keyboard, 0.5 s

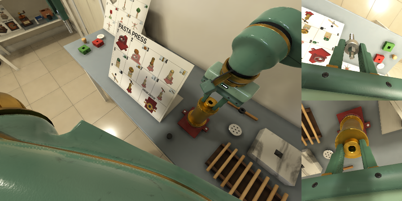R 193 329 188, 0 100 0, -66 0 75, 31. L -312 200 466, 0 100 0, -82 0 57, 27. Base. Camera 548, 0 86 51, 100 0 0

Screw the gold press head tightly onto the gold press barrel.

R> a1 r1 w2 e58 x10 L> x27
